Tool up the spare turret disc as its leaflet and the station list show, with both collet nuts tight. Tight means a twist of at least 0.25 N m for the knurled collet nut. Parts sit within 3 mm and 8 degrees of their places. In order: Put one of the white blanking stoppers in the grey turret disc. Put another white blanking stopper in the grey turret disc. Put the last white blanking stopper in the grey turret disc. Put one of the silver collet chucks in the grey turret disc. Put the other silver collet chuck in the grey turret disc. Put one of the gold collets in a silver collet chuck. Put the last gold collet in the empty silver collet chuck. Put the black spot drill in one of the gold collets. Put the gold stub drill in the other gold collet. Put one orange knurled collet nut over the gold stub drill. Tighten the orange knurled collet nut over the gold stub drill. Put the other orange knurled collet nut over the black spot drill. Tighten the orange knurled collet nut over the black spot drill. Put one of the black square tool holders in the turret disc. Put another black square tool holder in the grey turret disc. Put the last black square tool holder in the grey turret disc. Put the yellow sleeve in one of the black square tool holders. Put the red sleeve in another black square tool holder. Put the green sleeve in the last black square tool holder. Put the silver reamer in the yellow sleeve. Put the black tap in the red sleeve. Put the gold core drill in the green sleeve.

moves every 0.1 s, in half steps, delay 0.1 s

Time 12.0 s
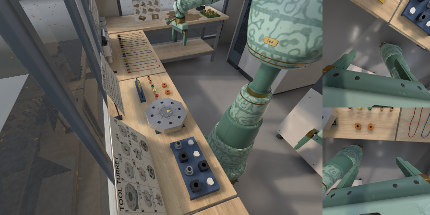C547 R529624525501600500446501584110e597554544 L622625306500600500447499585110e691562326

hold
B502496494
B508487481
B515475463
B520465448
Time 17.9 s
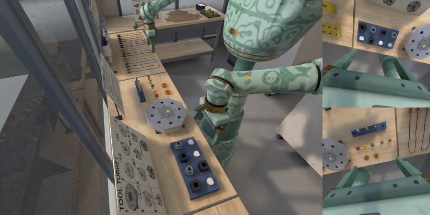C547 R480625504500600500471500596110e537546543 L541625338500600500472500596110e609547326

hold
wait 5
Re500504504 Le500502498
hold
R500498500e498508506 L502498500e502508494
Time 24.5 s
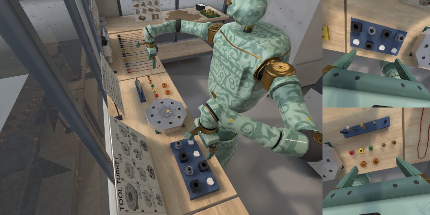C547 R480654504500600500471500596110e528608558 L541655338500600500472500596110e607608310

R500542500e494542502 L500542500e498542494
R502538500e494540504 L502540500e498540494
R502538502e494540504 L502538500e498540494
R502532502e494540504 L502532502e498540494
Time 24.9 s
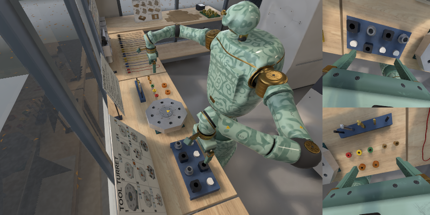C547 R480664504500600500471500596110e527617559 L541664338500600500472500596110e607617309

R502520500e494530502 L502520500e498530496
L502508500
hold
hold
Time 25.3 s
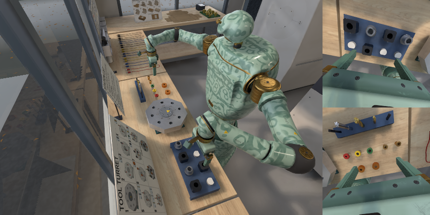C547 R480668504500600500471500596110e526623559 L541669338501600500472500596110e607623308

hold
hold
E501499
E514489
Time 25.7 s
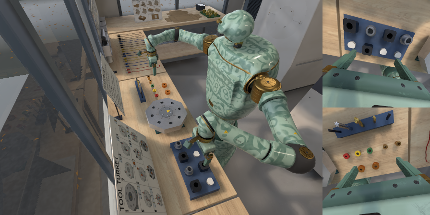C547 R480668504500600500471500596110e527623559 L541669338501600500472500596110e607623308

E537469
E560450
E566444
L502498500500500502500 E549458
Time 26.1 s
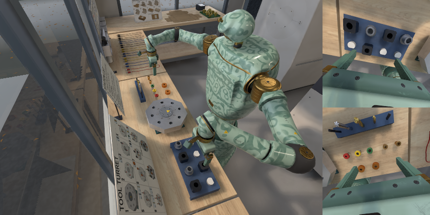C547 R480668504500600500471500596110e526623559 L541669338501600500472500596110e607623308

hold
L500500500
hold
hold
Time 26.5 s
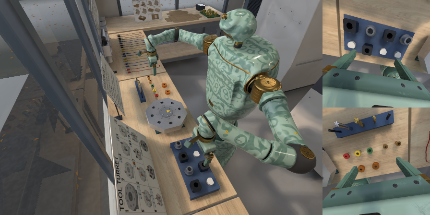C547 R480668504500600500471500596110e526623559 L541669338500600500472500596110e607623308

hold
hold
R495504511500486500460 L510508482500500500460
R488508524500468500460 L521520460500500500460
R483516537502450500460 L534534440500500500460
